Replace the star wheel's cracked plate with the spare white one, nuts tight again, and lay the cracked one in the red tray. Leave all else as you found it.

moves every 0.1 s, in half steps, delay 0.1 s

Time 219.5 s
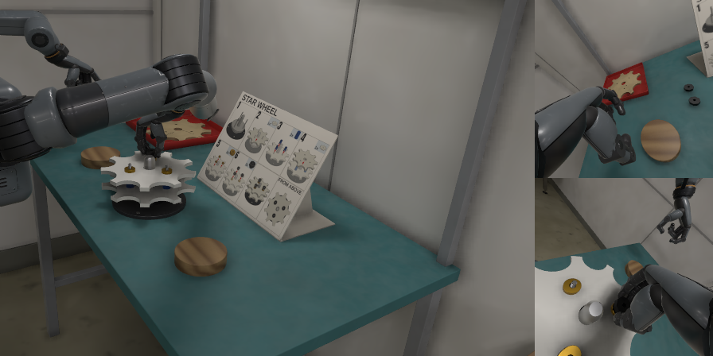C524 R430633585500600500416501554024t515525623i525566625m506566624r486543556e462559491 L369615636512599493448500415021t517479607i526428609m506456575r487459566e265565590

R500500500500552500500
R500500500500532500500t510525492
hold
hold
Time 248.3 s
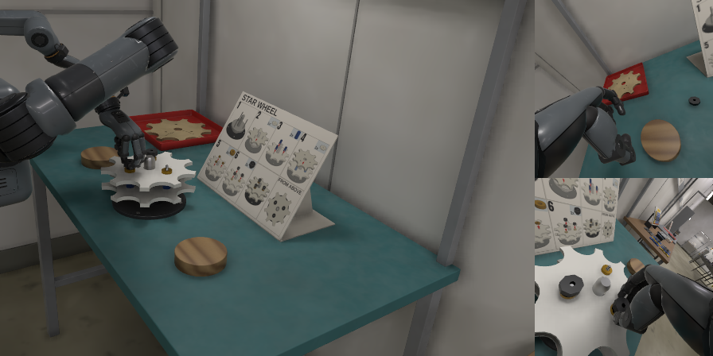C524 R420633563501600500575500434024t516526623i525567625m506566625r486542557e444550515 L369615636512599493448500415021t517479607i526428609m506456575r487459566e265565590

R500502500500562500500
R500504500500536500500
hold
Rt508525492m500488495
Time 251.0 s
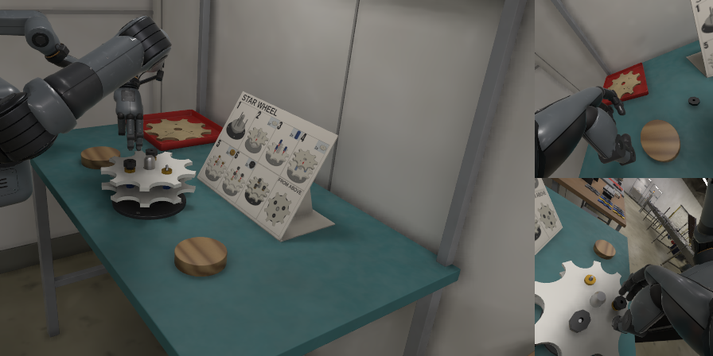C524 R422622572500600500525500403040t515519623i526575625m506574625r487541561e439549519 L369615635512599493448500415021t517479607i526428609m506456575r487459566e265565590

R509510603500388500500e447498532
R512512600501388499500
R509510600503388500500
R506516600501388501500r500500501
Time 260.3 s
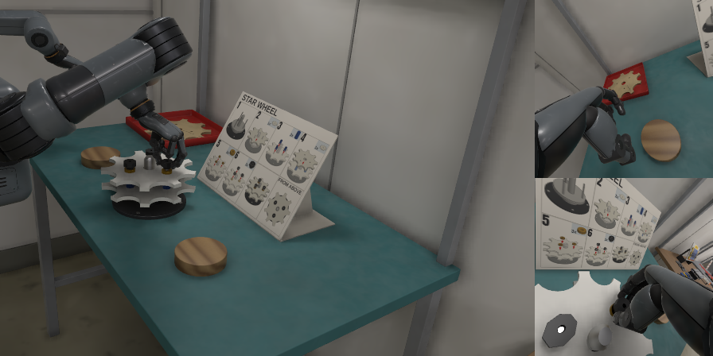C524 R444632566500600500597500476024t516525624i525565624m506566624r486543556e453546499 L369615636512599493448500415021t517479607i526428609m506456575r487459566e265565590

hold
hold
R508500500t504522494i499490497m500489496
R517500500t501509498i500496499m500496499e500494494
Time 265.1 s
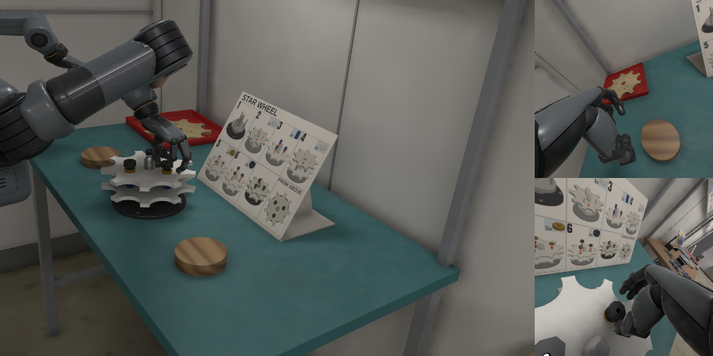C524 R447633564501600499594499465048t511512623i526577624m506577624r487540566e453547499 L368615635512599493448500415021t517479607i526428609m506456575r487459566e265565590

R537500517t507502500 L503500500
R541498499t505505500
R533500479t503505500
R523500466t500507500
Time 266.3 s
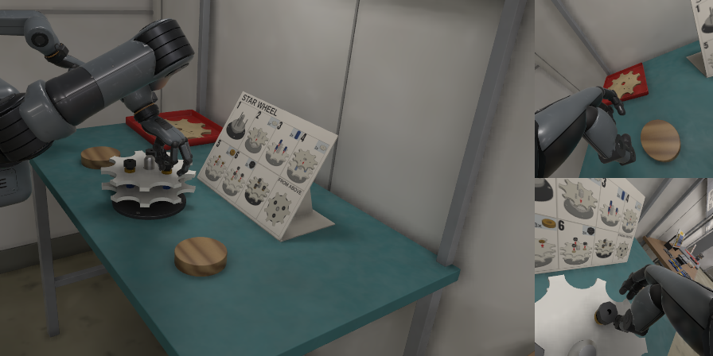C524 R447633560501600500594499465041t513520623i526577624m506577624r487540566e454546496 L369615636512599493448500415021t517479607i526428609m506456575r487459566e265565590

R482482515t502495500
R491474506t502499500 L501500499
R497480511500498500500t502501500
R498492521500490500500t502502500
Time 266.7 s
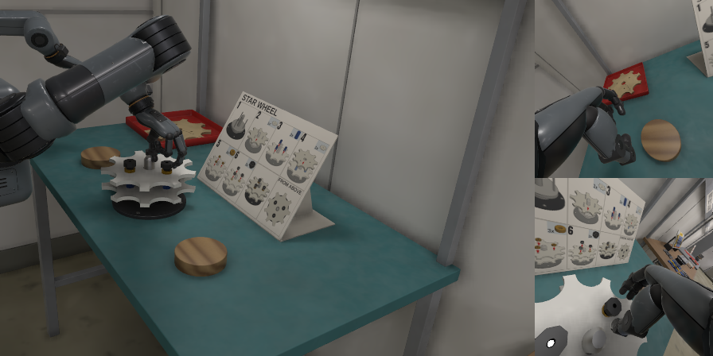C524 R444629563501600500594499465046t515514624i526577624m506577624r487540566e452545499 L368615636512599493448500415021t517479607i526428609m506456575r487459566e265565590

R497502517500464500500
R499506507500436503500e510484462
R499500499500412503500
R499494496501398501500t500501500
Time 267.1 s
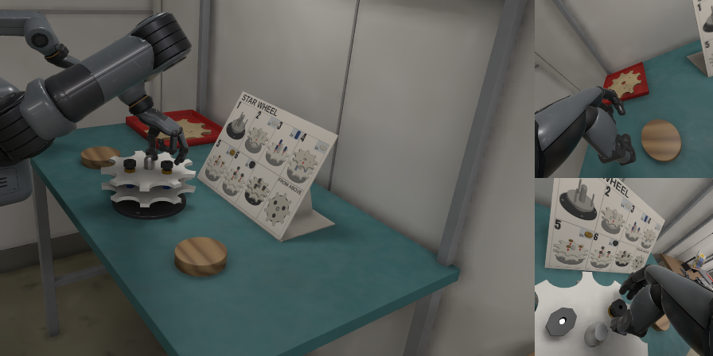C524 R444629567500600499600500499045t517516624i526577624m506577624r487540566e452544497 L368615636512599493448500415021t517479607i526428609m506456575r487459566e265565590

R499498496501392501500
R499506499501394501500
R500512500501412501500e519520420
R501512499500434500500
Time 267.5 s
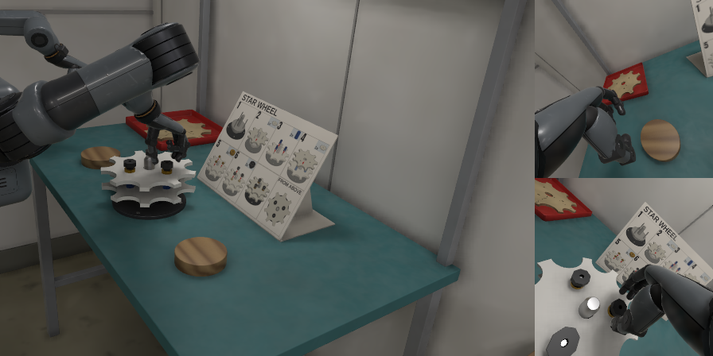C524 R443629566500600499577500563044t517516624i526577624m506577624r487540566e458544477 L369615635512599493448500415021t517479607i526428609m506456575r487459566e265565590

R499506499500464500500
R499502499501488501500
hold
hold
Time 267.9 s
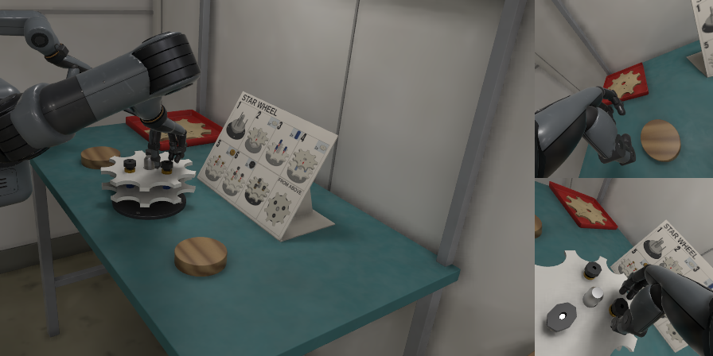C524 R443631566501600500554500584044t517516624i526577624m506577624r487540566e460547469 L369615636512599493448500415021t517479607i526428609m506456575r487459566e265565590

R500506500500512500500t500503500i500498500m500497500
R501512499500524500500t500508500i499492500m500492500
R500510500500520500500t500512500i499489500m500488500
R500506500500512500500t500511500i499489500m500488500
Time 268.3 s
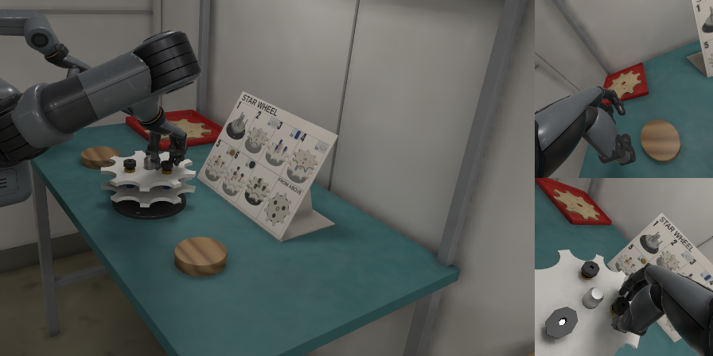C524 R443632566500600500562500578034t517521624i526572625m506572625r487540566e460547471 L369615636512599493448500415021t517479607i526428609m506456575r487459566e265565590

R500504500500508500500t500500499i500501500m500500499
R499504499500508500500t501508498i500498499m500497498r500500499
R497504497500508500500t503518494i500493497m500493496r500500497
R499502499500512500500t503523493i499489497m500489496
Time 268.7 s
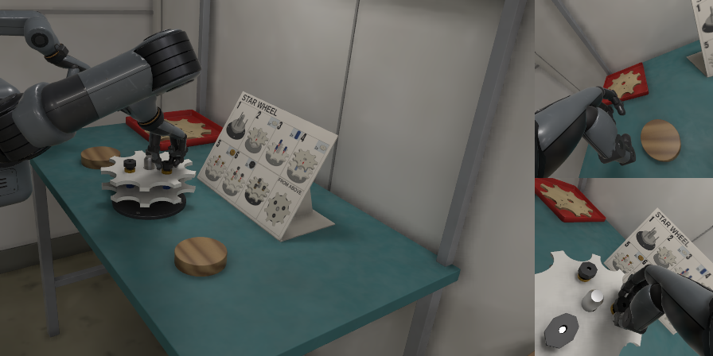C524 R443633566501600500567500574027t516526623i526569624m506569624r487540566e460547474 L369615636512599493448500415021t517479607i526428609m506456575r487459566e265565590

R500502500500534500500t503520493r500500497
R500500500499560499500t503522493i499487497m500487496r500500497
R501500501499582499500r500500497e478488580
R501500501500596500500r500500497
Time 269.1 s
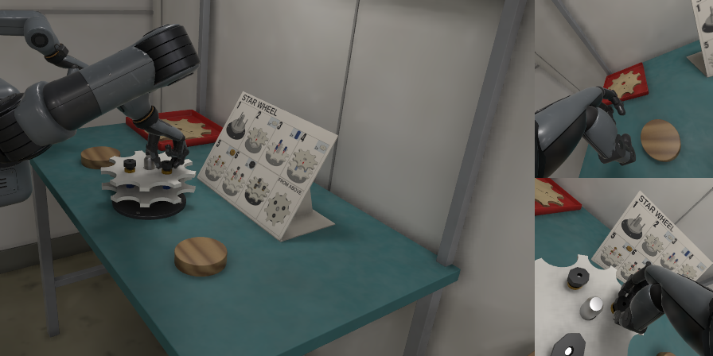C524 R443633566500600500584500555025t517528622i526569624m506569624r487540562e458546481 L369615635512599493448500415021t517479607i526428609m506456575r487459566e265565590

R500500500500602500500r500500497
R501500499499600499500
R501500499499602499500e477520571 L501498499
R500500497500602497500r500501499
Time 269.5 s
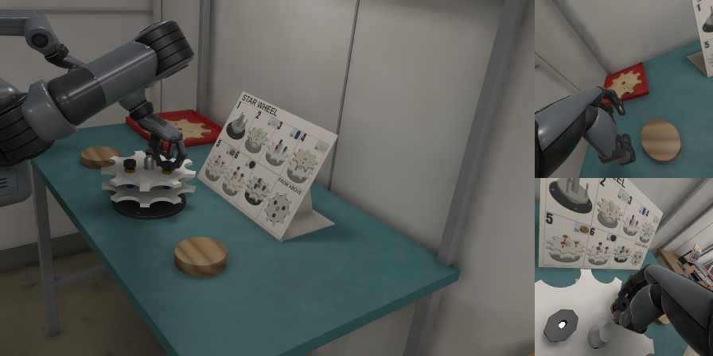C524 R444633566500600500597500474024t517527623i525568624m506568624r487540558e453547499 L369615636512599493448500415021t517479607i526428609m506456575r487459566e265565590

R500500497501600499500
R500500497500600500500e493532535
R499500496500600500500t502522493r500501499e490520530
R499500496501596499500
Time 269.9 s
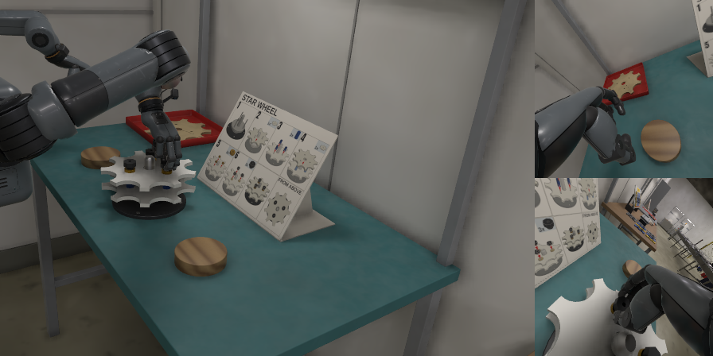C524 R444633566500600499551499414024t517527623i525568624m506568624r487541558e450553509 L369615636512599493448500415021t517479607i526428609m506456575r487459566e265565590

R499500496501580499500
R499500496500562500500
R499500496500534500500
hold
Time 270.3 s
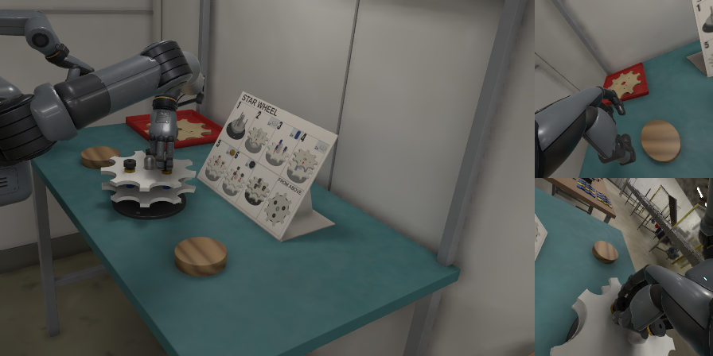C524 R444633566501600499502499400024t517527623i525568624m506567624r487542557e451558512 L369615636512599493448500415021t517479607i526428609m506456575r487459566e265565590

R497500497
hold
hold
R497500497501528501500
R497500497500560500500e513514487
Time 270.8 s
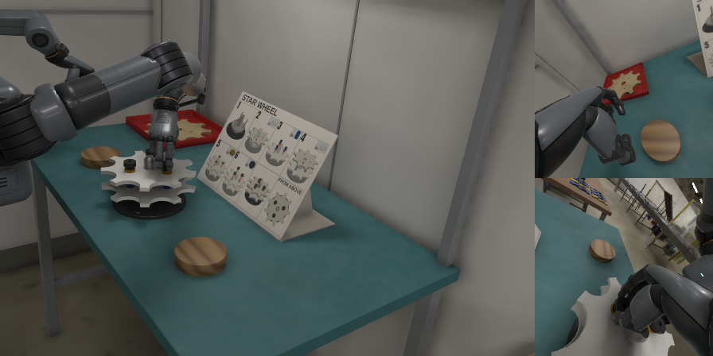C524 R444633566501600499496499400024t517526623i525567624m506567624r487542557e451559511 L369615636512599493448500415021t517479607i526428609m506456575r487459566e265565590

R497500497501582499500
R496500496501594499500
R496500496503582500500
R496500496501562501500
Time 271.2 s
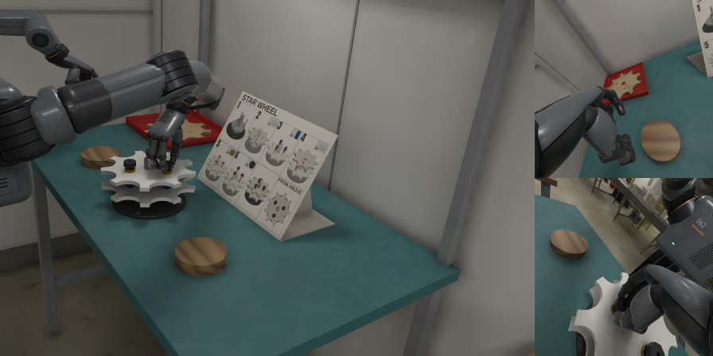C524 R444633566501600499451500413025t516526623i525567624m506567624r487542557e456563507 L369615636512599493448500415021t517479607i526428609m506456575r487459566e265565590

R496500499501534501500
R496500499500512500500t507524493i499490497m500491497r500501499
hold
hold
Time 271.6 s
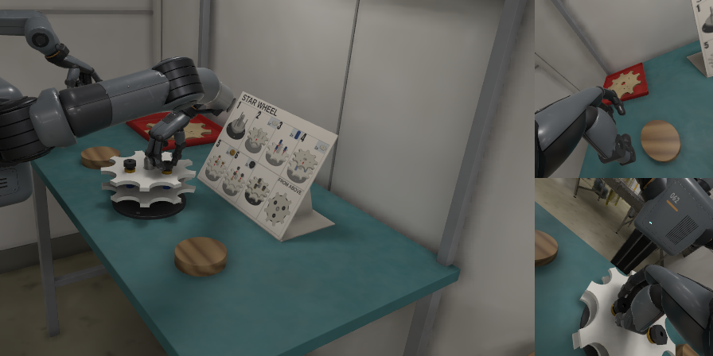C524 R444633565500600499422500438024t512526623i525566624m506567624r487542557e459564502 L369615636512599493448500415021t517479607i526428609m506456575r487459566e265565590

Rt509525493
hold
R496500499503504500500
R496500499503528500500e509494480
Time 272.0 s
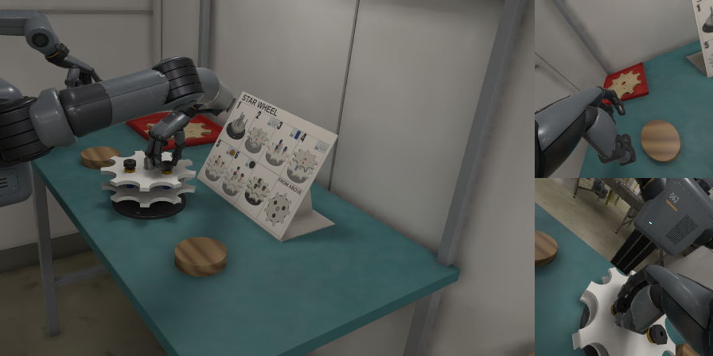C524 R444633565500600499422499438024t513526623i525566624m506566624r486543556e459564502 L369615636512599493448500415021t517479607i526428609m506456575r487459566e265565590

R496500499501550499500
R497500497501556499500
R497500497501550499500t509525492
R497500497501532501500
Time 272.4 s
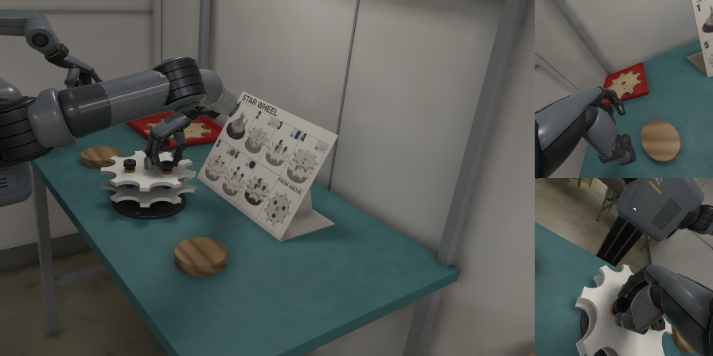C524 R444633565501600499407500463024t513526623i525566624m506566624r486543556e461563496 L369615636512599493448500415021t517479607i526428609m506456575r487459566e265565590

R497500497501512501500
Rt512525492
hold
hold
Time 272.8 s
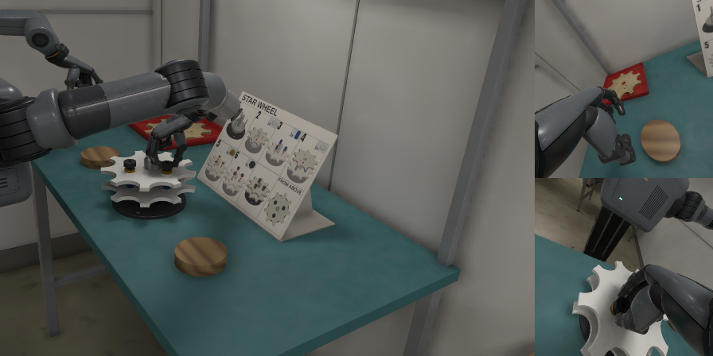C524 R444633565500600499403500476024t512526623i525566624m506566624r486543556e462563493 L369615636512599493448500415021t517479607i526428609m506456575r487459566e265565590

Rt506513497i500495498m500496498
R497498497t499500500i500499500m500499500
R497494497501502499500t500499500i500501500m500501500
R497488497t500499500i500502500m500502500
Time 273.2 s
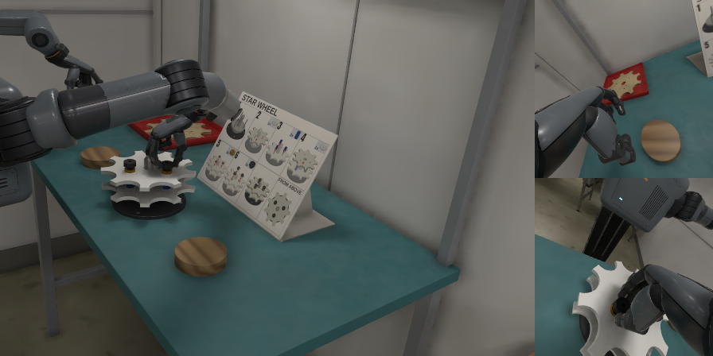C524 R444633565500600499403500476025t512524623i525566624m506566624r486543556e462563493 L369615636512599493448500415021t517479607i526428609m506456575r487459566e265565590

R500474497t501499500i500503500m500503500
R499460493t501499500i500503500m500503500
R495446472t503493500i501509500m500508500r500499504
R490436445t503488500i501514500m500513500r500497506
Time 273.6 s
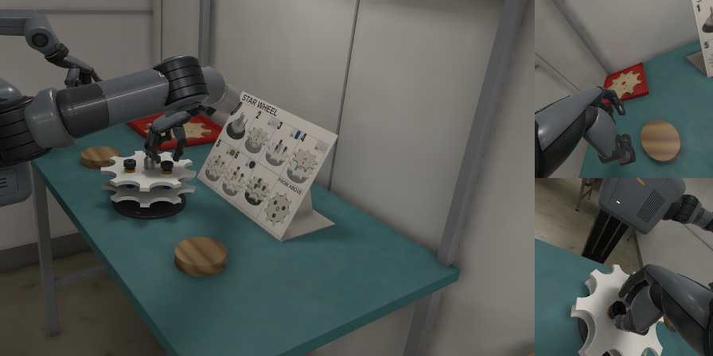C524 R444629565500600499403500477030t512522623i525568624m506569624r486543556e462560491 L369615636512599493448500415021t517479607i526428609m506456575r487459566e265565590

R488438419t503488500i501514500m500514500r500497507e501458415
R485446402t502492500r500499506e496462402
R484454401r500500504
R485460411t501499500r500501503
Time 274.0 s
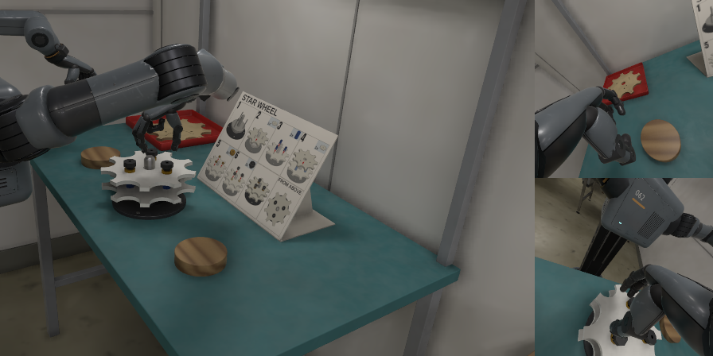C524 R441615549501600500403501477058t515510623i527584624m506584624r487540564e462552474 L369615636512599493448500415021t517479607i526428609m506456575r487459566e265565590

R489472435
R493484459r500500501
R497494480
hold
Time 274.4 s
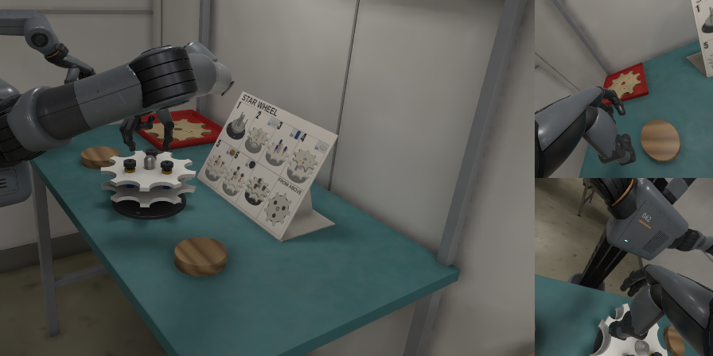C524 R439609534501600500403501477060t516509623i527585624m506585624r487541566e461550459 L369615635512599493448500415021t517479607i526428609m506456575r487459566e265565590

hold
hold
hold
hold
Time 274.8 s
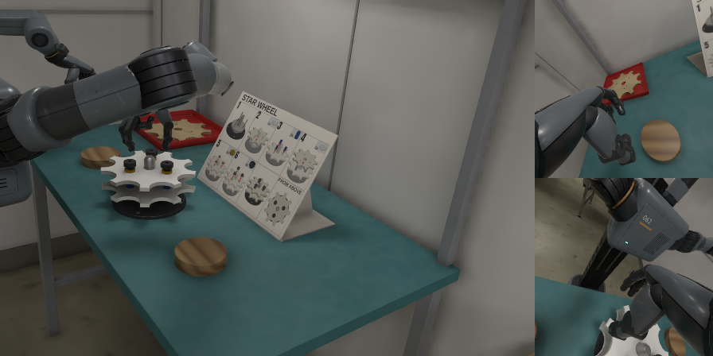C524 R439608533501600500403500477060t516509623i527585624m506585624r487540567e461550458 L369615636512599493448500415021t517479607i526428609m506456575r487459566e265565590

hold
hold
hold
hold
